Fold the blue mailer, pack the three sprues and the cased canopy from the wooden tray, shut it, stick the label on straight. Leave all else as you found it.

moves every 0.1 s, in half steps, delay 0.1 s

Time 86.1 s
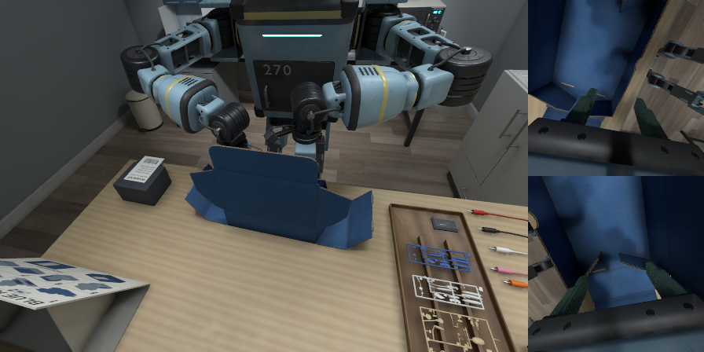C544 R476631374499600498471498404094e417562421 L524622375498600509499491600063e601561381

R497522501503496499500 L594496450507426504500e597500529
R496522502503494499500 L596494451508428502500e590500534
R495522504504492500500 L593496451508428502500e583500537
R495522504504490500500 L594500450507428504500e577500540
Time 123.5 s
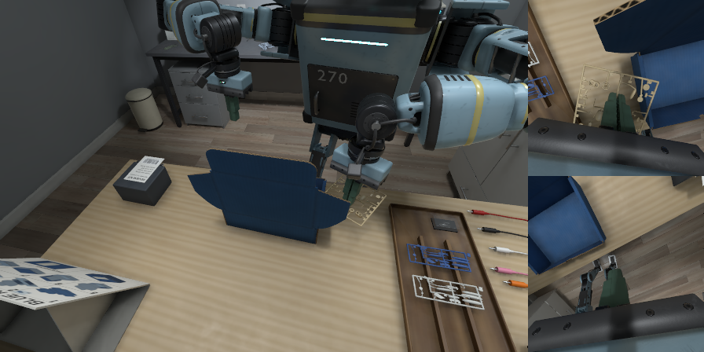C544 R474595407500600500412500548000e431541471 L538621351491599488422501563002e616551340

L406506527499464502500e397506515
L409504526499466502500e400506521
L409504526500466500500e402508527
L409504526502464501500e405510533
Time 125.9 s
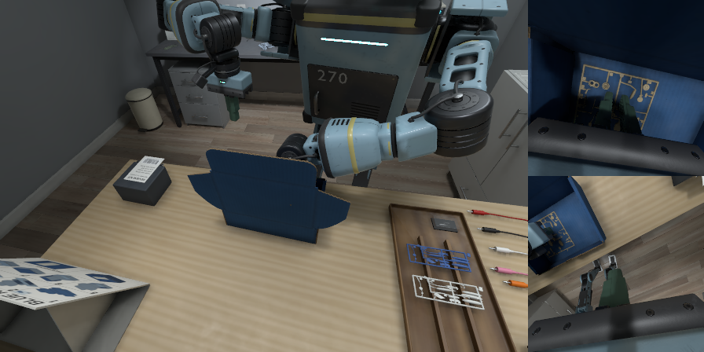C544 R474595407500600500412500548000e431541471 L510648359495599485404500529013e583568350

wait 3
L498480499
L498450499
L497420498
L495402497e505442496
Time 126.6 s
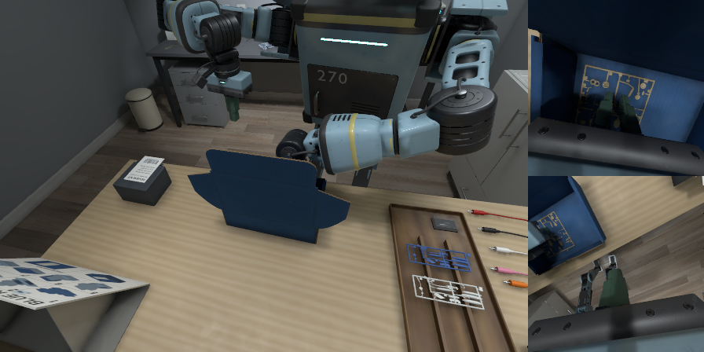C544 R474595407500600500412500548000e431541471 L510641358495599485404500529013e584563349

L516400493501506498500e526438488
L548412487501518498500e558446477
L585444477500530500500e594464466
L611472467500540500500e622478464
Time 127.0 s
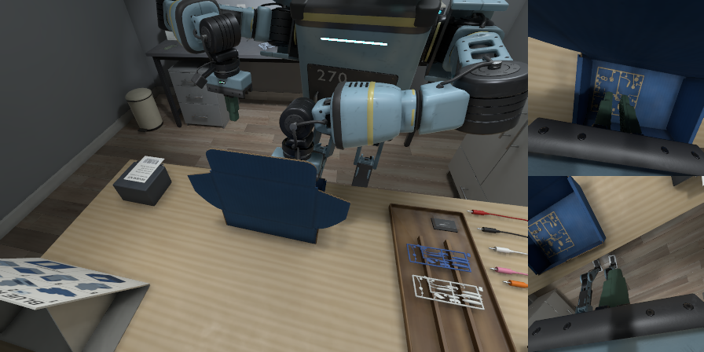C544 R473595407500600500412500548000e431540471 L516621356494599485407500537013e596552344

L624496466501544498500e635492470
L621498463501546498500e637496483
L620502461501546498500e639502495
L617498459500546500500e636502508
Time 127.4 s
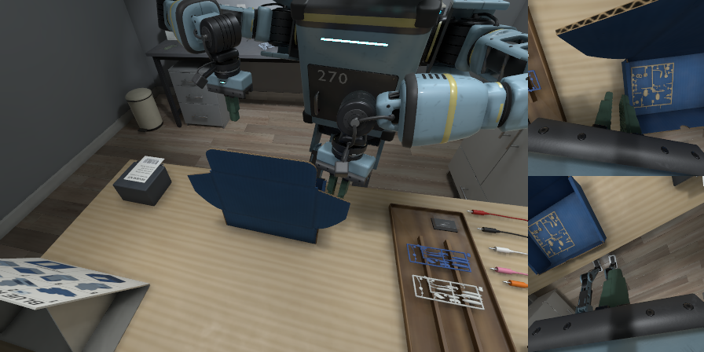C544 R474595407500600500412500548000e431541471 L542619348490599488424500566013e625551340

L611502453500548500500e630506518
L601508449501548498500e612512524
L592506441501548498500e597510529
L584508434501548498500e581512528
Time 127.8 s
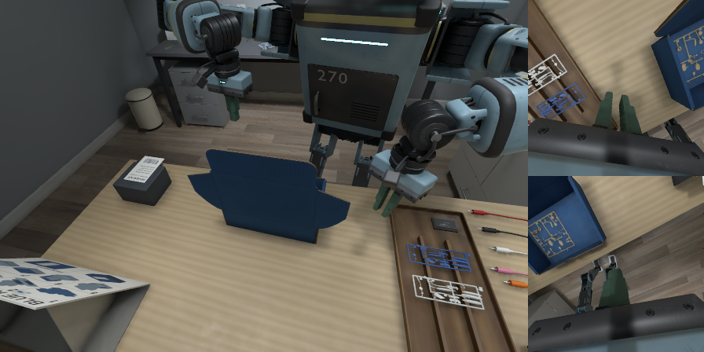C544 R474594407500600500412500548000e431541471 L565620338486599493452500588013e651553345

L577508427500550500500e563510527
L567508424498548499500
L561506420498548499500
L561510420501548498500
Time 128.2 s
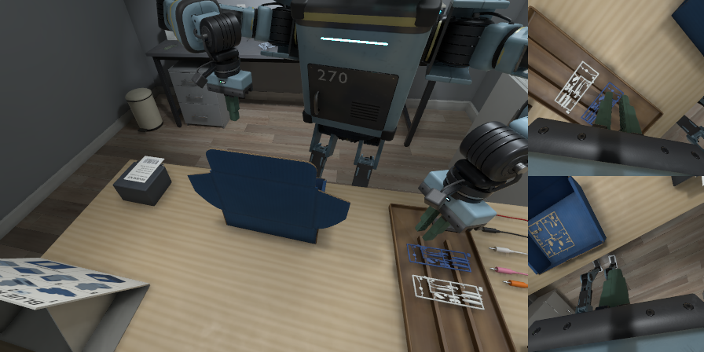C544 R474594407500600500412500548000e431540471 L581621322484599498486500599013e661555350

L557508418500546500500
L557508418497546501500
L542504439498536499500
L518500474498516499500
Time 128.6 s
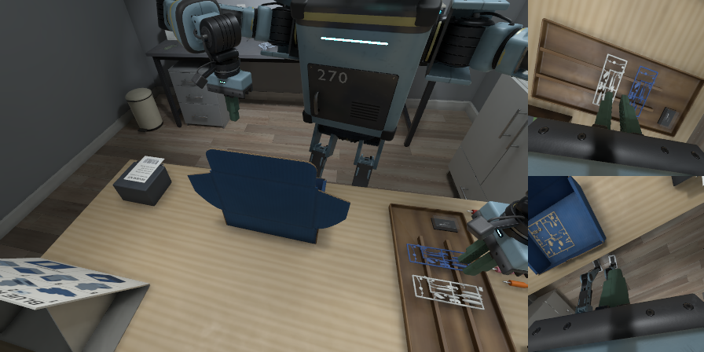C544 R474595407500600500412500548000e431540471 L593623304484599504520500598013e661557350

L503500495
hold
L500500500500500500540
L493518503500500500540e495498497
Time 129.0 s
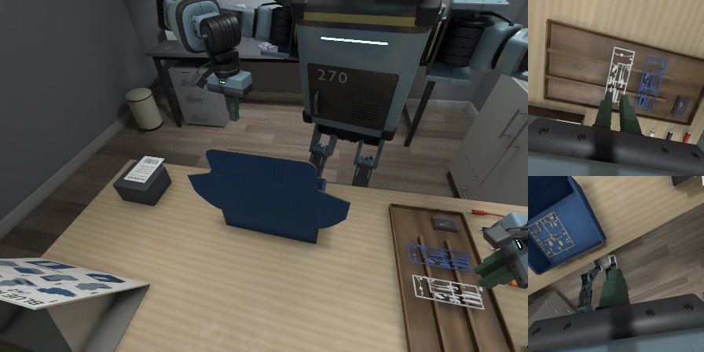C544 R474595407500600500412500548000e431540471 L594623302485599504524500597013e661557350

L486546508500500500540
L481562512500502500540
L482560510500500500540
L486552508500500500540
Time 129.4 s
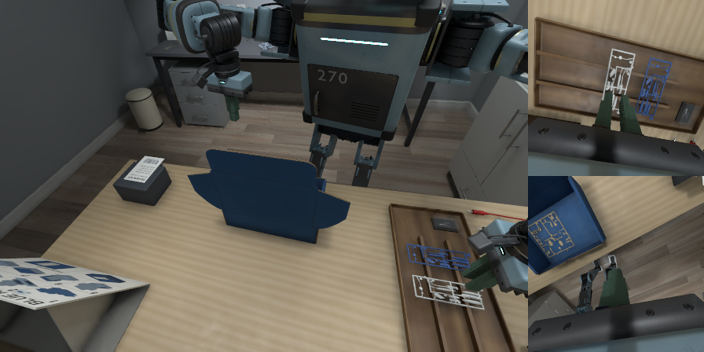C544 R474595407500600500412500548000e431541471 L591633304485599504524500597021e658561348

L491544506500500500536
L496536502
L499534502
L498524499
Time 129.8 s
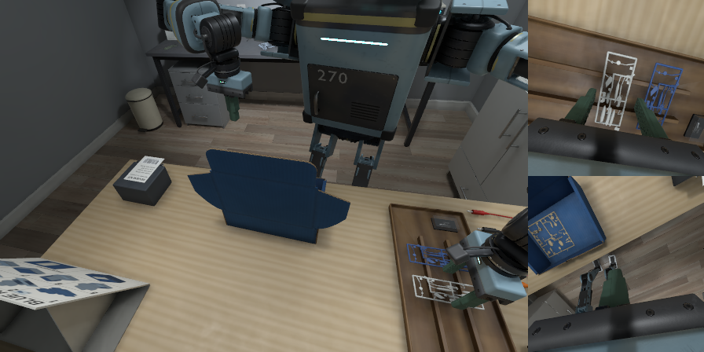C544 R474595407500600500412500548000e431540471 L590642305485599504524500597065e656564347

L500512500
hold
hold
L500500500500500500497
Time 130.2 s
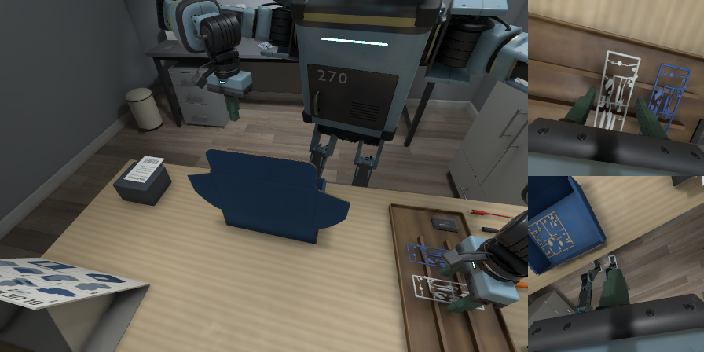C544 R474595407500600500412500548000e431541471 L590644305485599504524500597065e656565347

L500500500500500500497
L500500500500500500497
hold
L500500500500500500497
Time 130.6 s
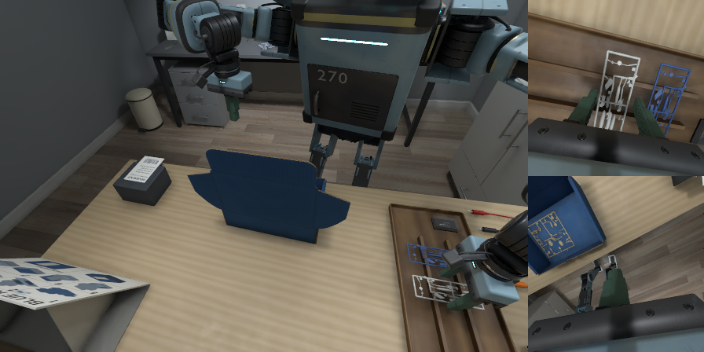C544 R474595407500600500412500548000e431541471 L590645305485599504524500597059e656565347

hold
L500500500500500500497
hold
L500500500500500500497
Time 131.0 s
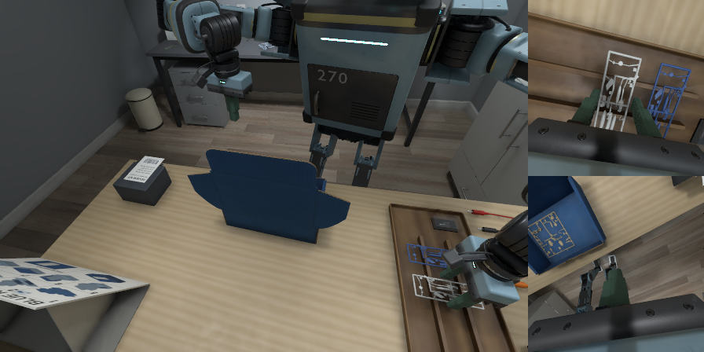C544 R474595407500600500412500548000e431541471 L590645305485599504524500597053e656565347

hold
L500500500500500500497
hold
L500500500500500500497
L500500500500500500497
L500500500500500500497
L500500500500500500497
L500500500500500500497
L500492500500500500497
L500468500500500500497e506480501
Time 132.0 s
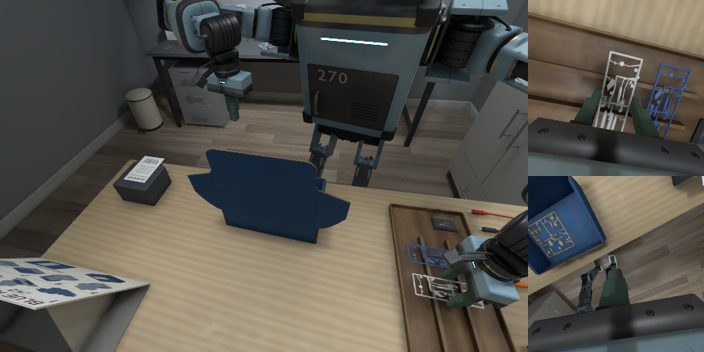C544 R474595407500600500412500548000e431541471 L590644305485599504524500597049e656565347

L499440502500500500497e510470503
L496416502500498500497e513466506
L486406512500490500497e513464506
L467426546500472500497e510470506
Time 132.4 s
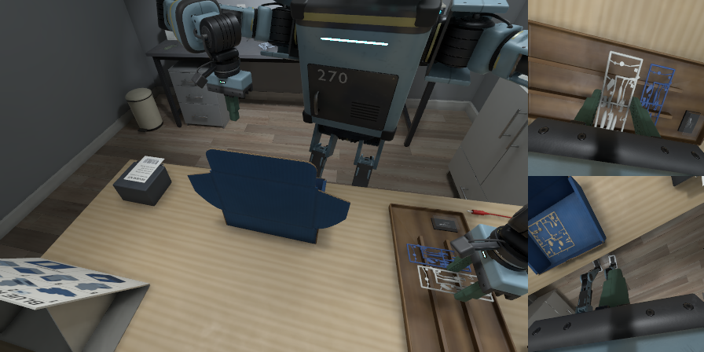C544 R474595407500600500412500548000e431541471 L589630306484599503522500597049e659558348

L449450576500452500497
L437470593500442500497
L435488599501440498500
L427490593502442501497e458484481
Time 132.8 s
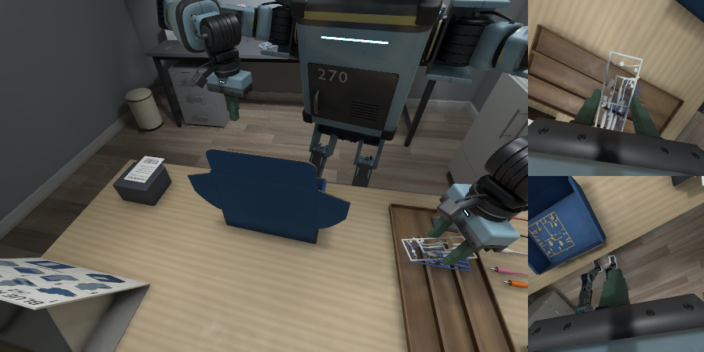C544 R474595407500600500412500548000e431540471 L578621322485599498487501599049e657554348

L420496589502444501497
L418502577502450501497
L413502566500456500500
L410504555502462501497e399492478
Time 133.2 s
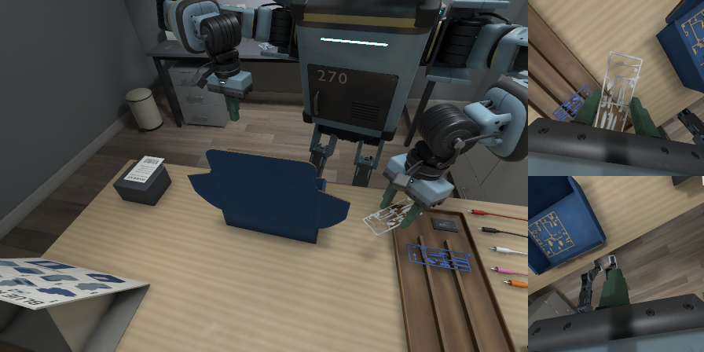C544 R474594407500600500412500548000e431541471 L561620341487599492450500587049e641552342

L409502545502466501497e394490485
L409500538500470500497
L407502537500474500497
L405502536499476502497
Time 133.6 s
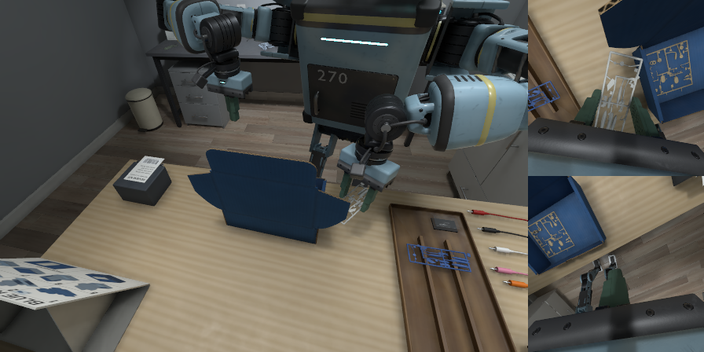C544 R474595407500600500412500548000e431541471 L541620350489599489431501572049e618551340

L406504539500474500497e393500514
L404502538500474500497
L405502536499476502497
L405504536501476503500
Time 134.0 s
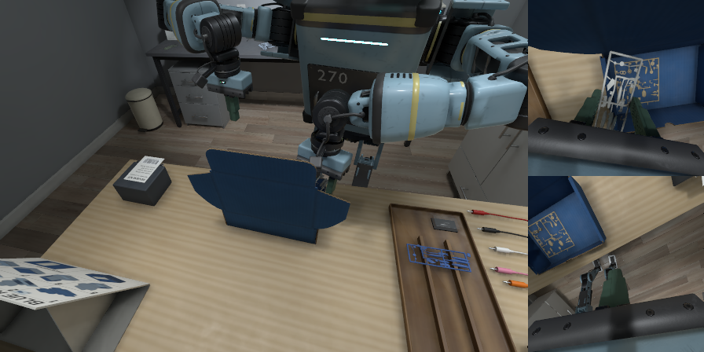C544 R474594407500600500412500548000e431540471 L520621359492599487418501558049e595552345

L405504536499474502497e401508543
L405504536500476500497e403506551
L404502535500476500500e406510558
L406502534499476502500e410514562
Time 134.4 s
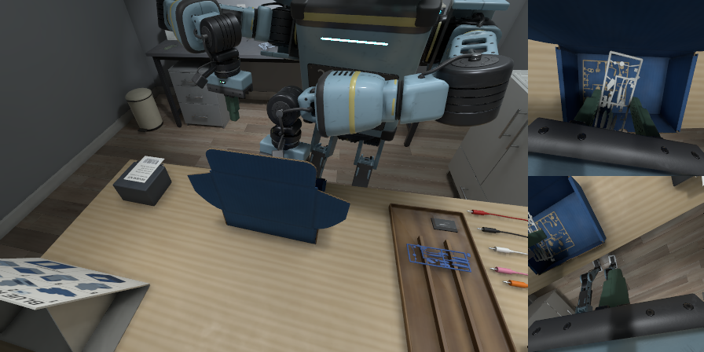C544 R474594407500600500412500548000e431540471 L500622367494599486409501541049e573554356

L413502531499476502497e420514566
L449500518499486502500
L482500506
hold
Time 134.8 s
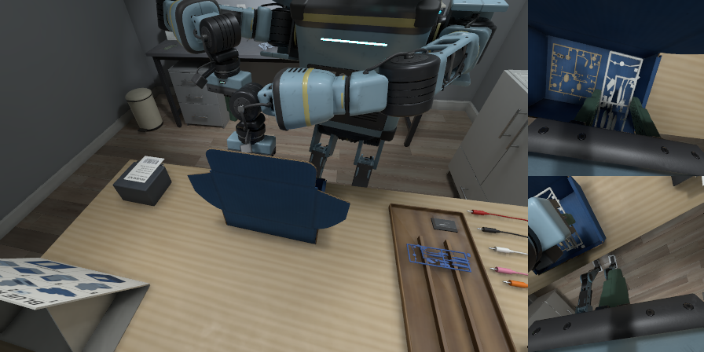C544 R473595407500600500412500548000e431541471 L485622372496599485404501528049e562556365

hold
hold
hold
L502534501
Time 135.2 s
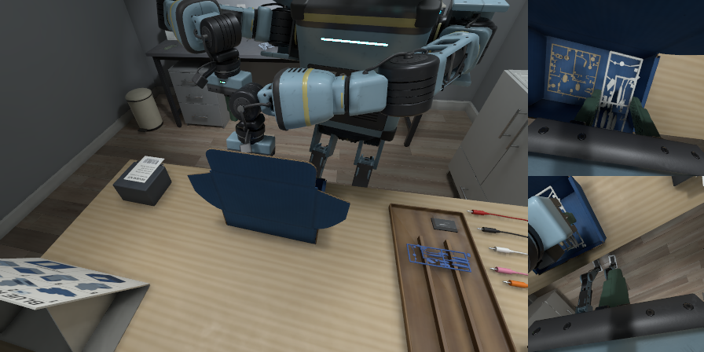C544 R474595407500600500412500548000e431541471 L485622372495599485404500529049e562556365

L503566499
L503580499
L498574499
L497566501
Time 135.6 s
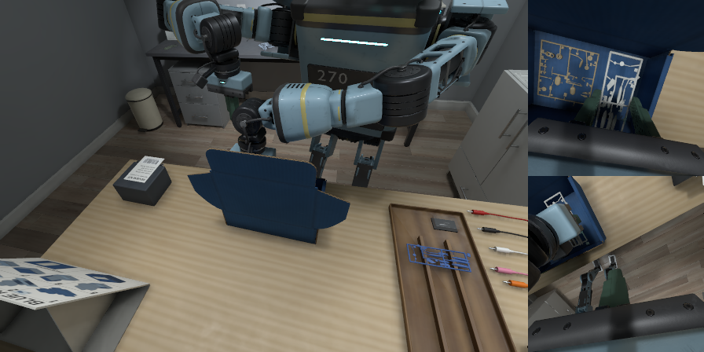C544 R474595407500600500412500548000e431541471 L486635372496599485404500529049e562565366

L499556502e494526510
L500542500
L501534498
L501520498
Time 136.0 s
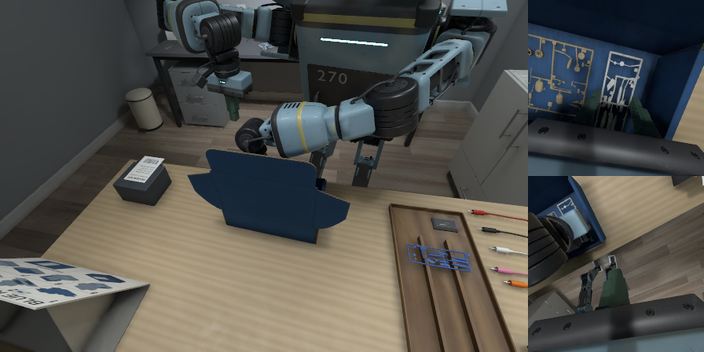C544 R474595407500600500412500548000e431541471 L485647372496599485404500529049e560571368

L500508500
hold
hold
L500500500500498500515
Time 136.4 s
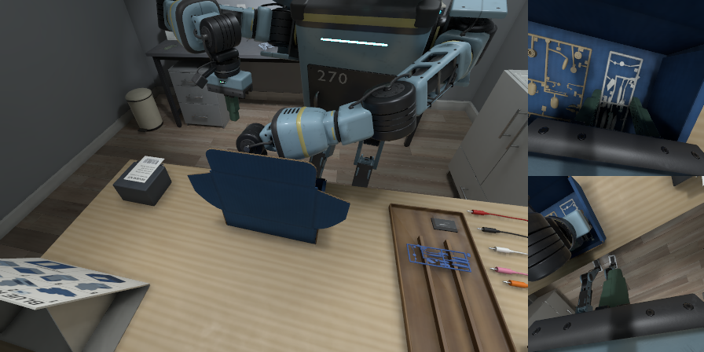C544 R474595407500600500412500548000e431541471 L485648372496599485404500529049e560571368

hold
L500500500500500500500
hold
hold
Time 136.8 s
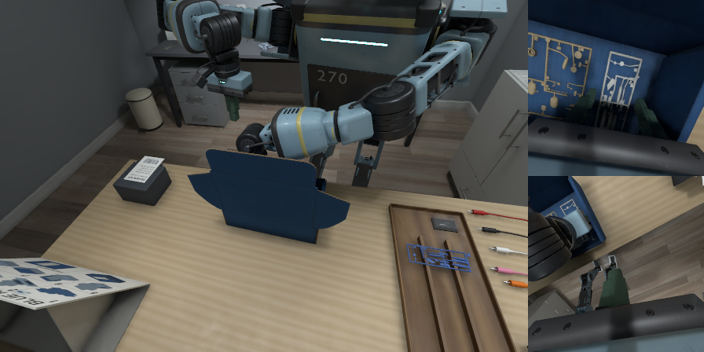C544 R474595407500600500412500548000e431541471 L485648372496599485404500528064e560571368

hold
L500494500
L503472499
L503444499
L501418498
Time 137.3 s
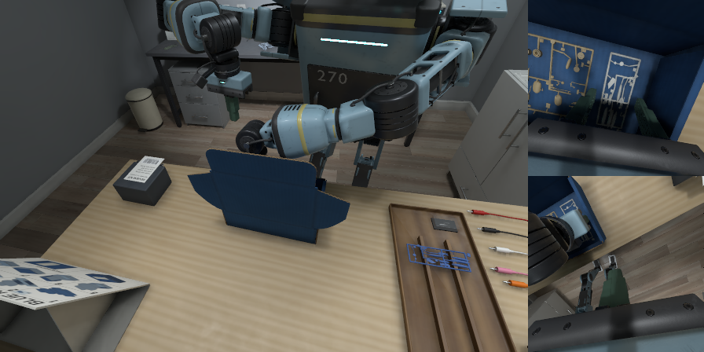C544 R474595407500600500412500548000e431541471 L486642372495599485404500528064e561568366

L504406498e511442486
L520408491500506500500e525438475
L542420486501512498500
L572454474501520498500
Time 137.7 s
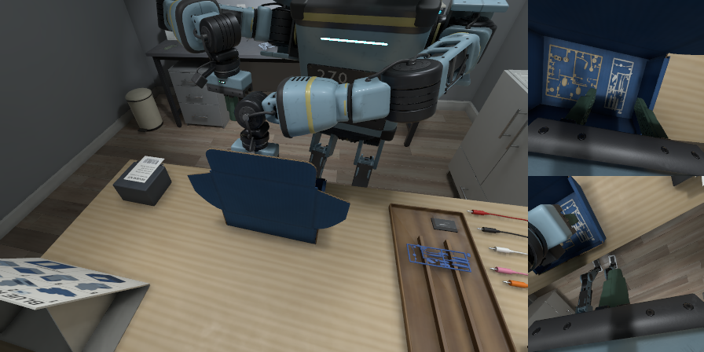C544 R473594407500600500412500548000e431540471 L490623370495599485405500532064e567556361

L599482464500526500500
L611498460500528500500e609484433
L614502462501530498500e612484444
L611502464501530498500e612490454
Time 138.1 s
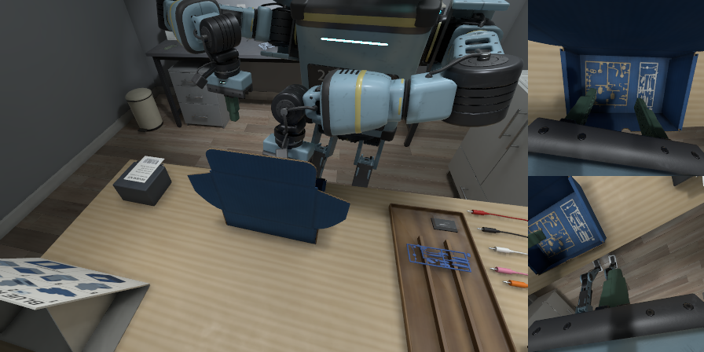C544 R474595407500600500412500548000e431541471 L513621362492599486414500551064e589552347

L608498461501530498500e619494462
L610500457501530498500e620496472
L609498456501530498500e623494483
L610502457501530498500e625500492
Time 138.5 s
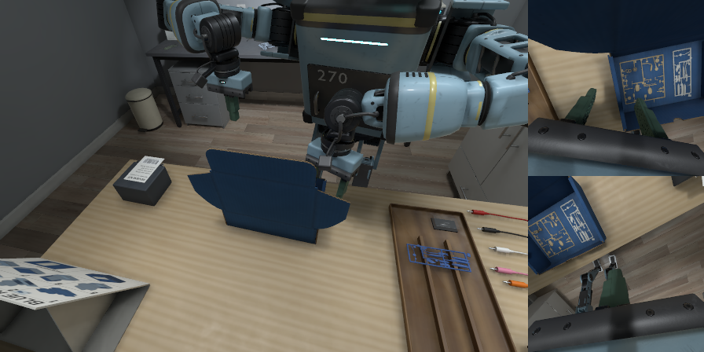C544 R474595407500600500412500548000e431540471 L536620353489599489428500569064e615550341

L609498456500532500500e626500502
L607500455500534500500e622504511
L605498451501536498500e619506521
L598500454501540498500e607508528
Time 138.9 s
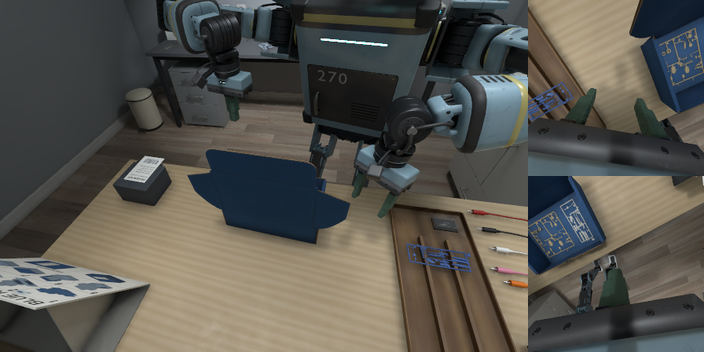C544 R474594407500600500412500548000e431541471 L559620343486599492448500585064e642551343

L596504458500544500500e599510534
L592506457498546499500
L590506456499548497500
L584510455501552498500
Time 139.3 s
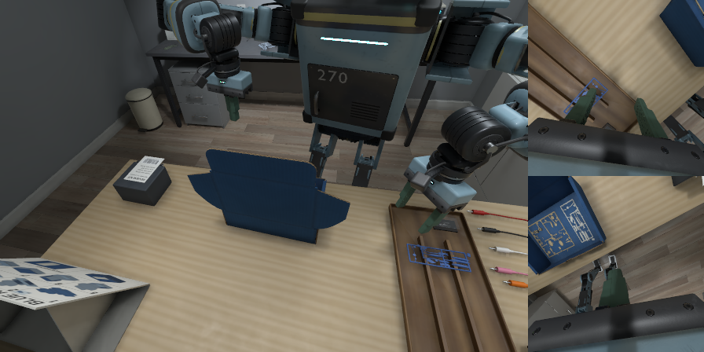C544 R474595407500600500412500548000e431540471 L579621334485599497479500598064e662554350

L582512454500554500500
L582512454500554500500
L578510456498552499500
L550506472498534499500
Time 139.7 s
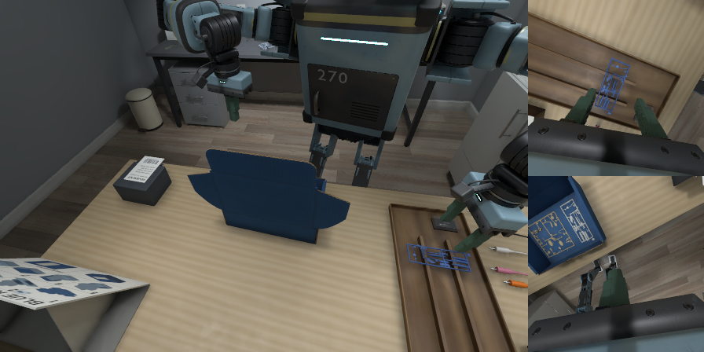C544 R474595407500600500412500548000e431540471 L597623324484599503519500598064e673557357

hold
hold
hold
L500500500
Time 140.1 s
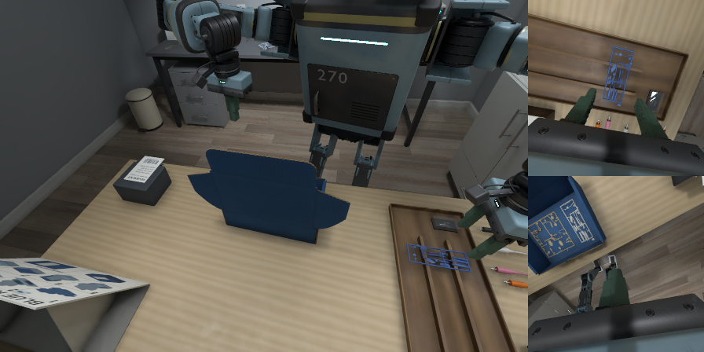C544 R473595407500600500412500548000e431540471 L599623323485599504524500597064e674557358

hold
L495516501e494496494
L482542506
L479560508
L480560506
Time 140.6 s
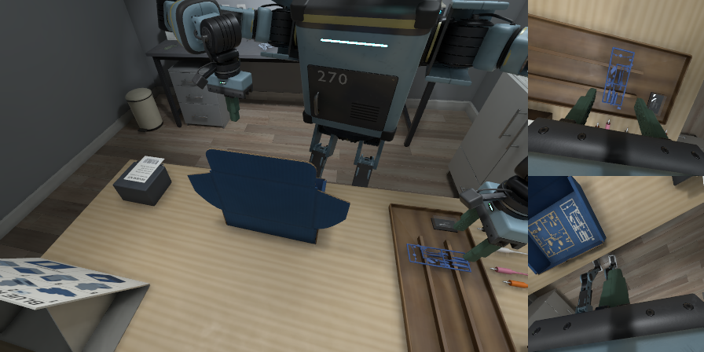C544 R474595407500600500412500548000e431541471 L597629323485599504524500597064e671558356

L485556505
L491546504
L496538500
L497536501
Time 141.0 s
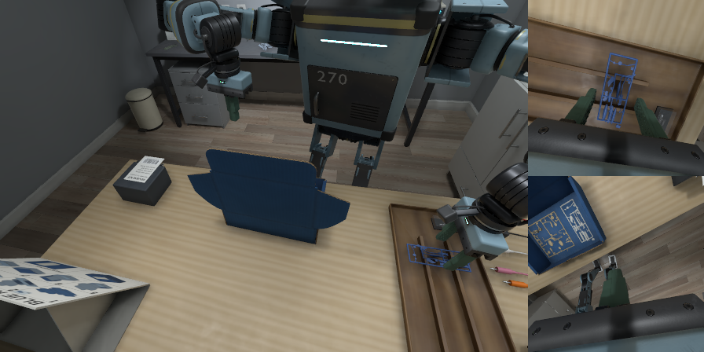C544 R474595407500600500412500548000e431541471 L594641324485599504524500597064e668561353

L498528499
L500514500
hold
hold
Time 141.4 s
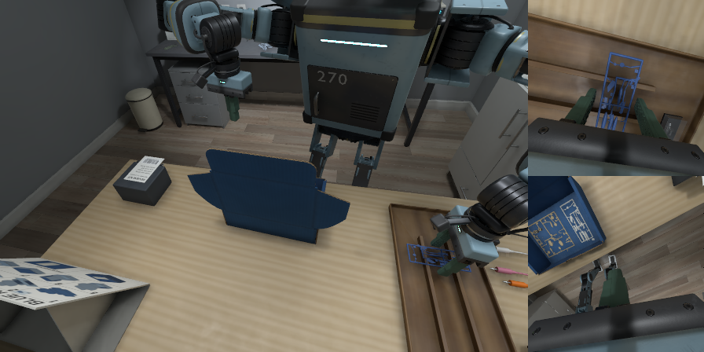C544 R474595407500600500412500548000e431541471 L594645324485599504524500597064e667563353

hold
L500500500500500500497
L501500498500500500497
L500500500500500500497
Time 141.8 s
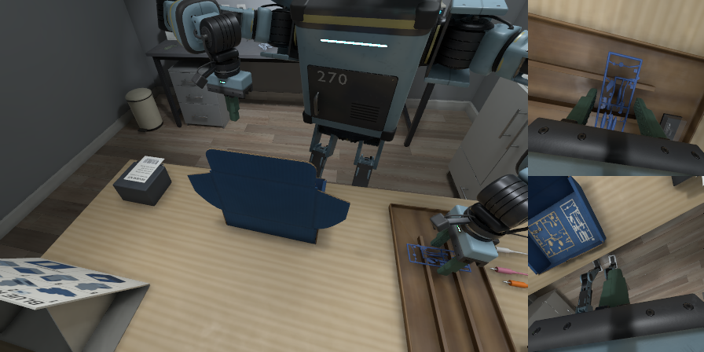C544 R474595407500600500412500548000e431541471 L594645324485599504524500597061e667563353

L500500500500500500497
L500500500500500500497
L500500500500500500497
L500500500500500500497
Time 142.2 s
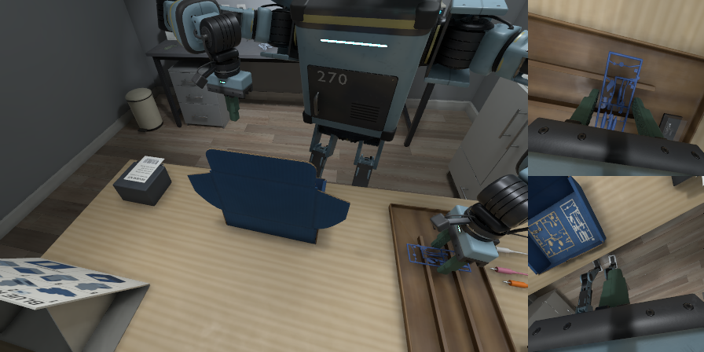C544 R474595407500600500412500548000e431541471 L594645324485599504524500597055e667563353

L500500500500500500497
L500500500500500500497
L500500500500500500497
L500500500500500500497
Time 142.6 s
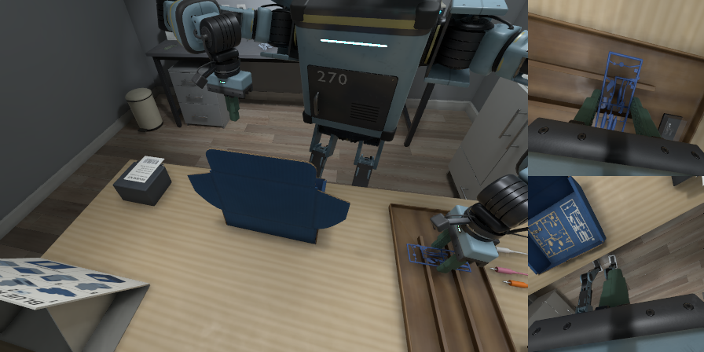C544 R474595407500600500412500548000e431541471 L594645324485599504524500597049e667563353

hold
L500500500500500500497
L500500500500500500497
L500500500500500500497
L500500500500500500497
L500500500500500500497
L500484500500500500497
L500458500500500500497
L499430502500498500497e511472509
L496410502500496500497e511466509
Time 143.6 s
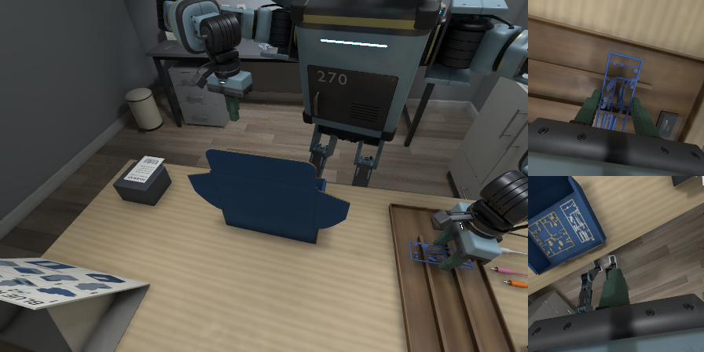C544 R474595407500600500412500548000e431541471 L594639324485599503524500597049e669560354

L478410513500484500497
L455436531503462499497
L433452541500444500500
L424476547500438500500
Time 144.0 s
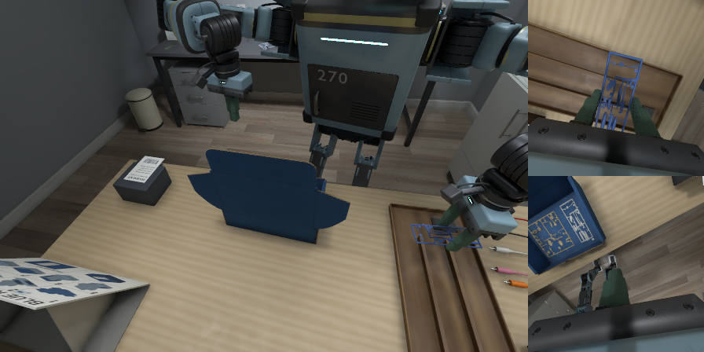C544 R474595407500600500412500548000e431541471 L587622328484599500504500600049e666555353

L416488549500438500500e435482465
L408494551502438501500e416480461
L403496551502444501500e404484462
L404500547500452500500e396490467
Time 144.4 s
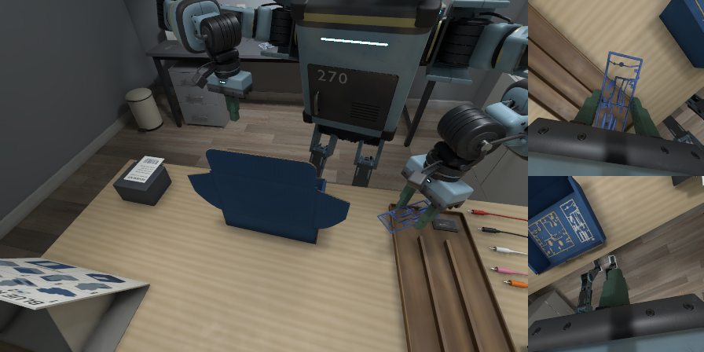C544 R474595407500600500412500548000e431541471 L569620339486599494459500591049e649551345

L405500541500460500500e395492473
L406504539502466501500e395496480
L407504537501472503500
L408500535499474502500
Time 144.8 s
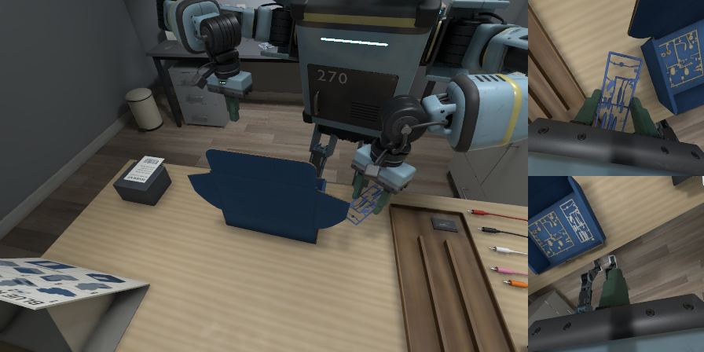C544 R474595407500600500412500548000e431541471 L548620349489599490435500576049e626550340

L408500535500476500500
L408500533500476500500e395498511
L408502533500476500500e398500517
L409502534499476502500e401504524
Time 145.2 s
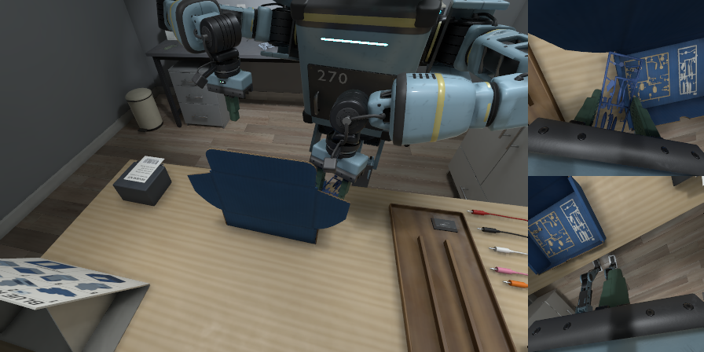C544 R474595407500600500412500548000e431541471 L528620356491599488422501563049e603550342

L408504535499476502500e401508531
L408500533499476502500e404506538
L409500534500476500500e407508544
L408502535500476500500e409512550
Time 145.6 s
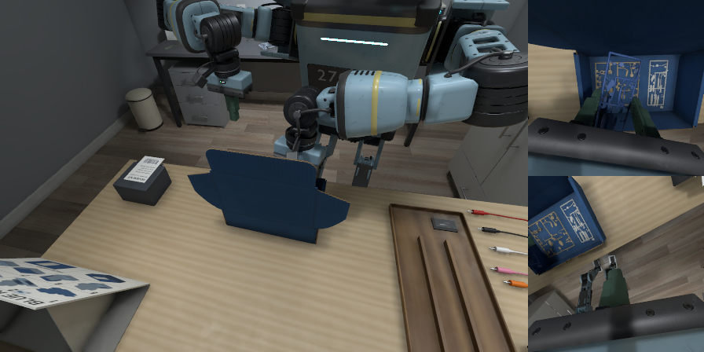C544 R474595407500600500412500548000e431540471 L508621364493599486412500547049e581552351

L409502534499476502500e412512556
L406504534499476502500e413516566
L428500526499482502500
L467502512499490502500
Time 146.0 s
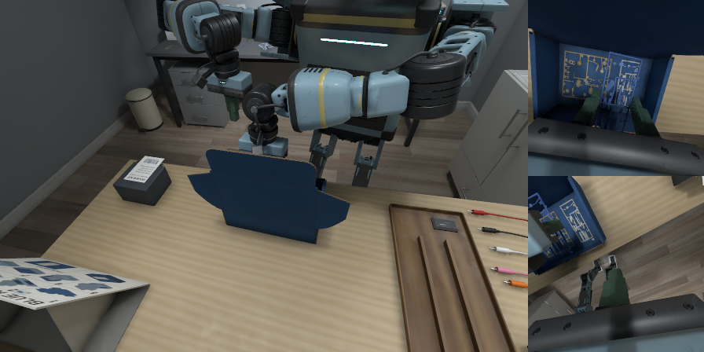C544 R474594407500600500412500548000e431541471 L488621371496599486405501531049e563555364

hold
L502500497499500502497
L501500498500502500497
L500500500500502500497
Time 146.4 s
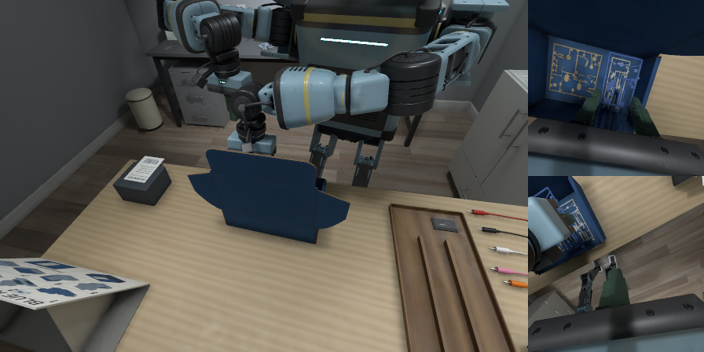C544 R474595407500600500412500548000e431541471 L486621372496599485404500528049e563555364

L499500502500500500497
L500500500500500500497
hold
L500500500500500500497
L500500500500500500497
